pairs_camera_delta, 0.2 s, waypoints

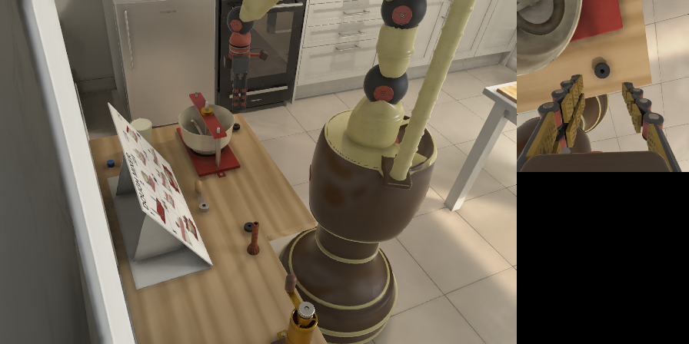R -72 -248 1478, -7 75 66, -21 -65 73, 50. Base. Camera 912, 7 -75 -66

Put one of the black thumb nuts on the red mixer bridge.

position x=-4 y=+31 z=+26 rotation rx=+0.6 ry=-1.2 rz=-0.9 | base forward=+1 left=+1 turn_left=+0.0
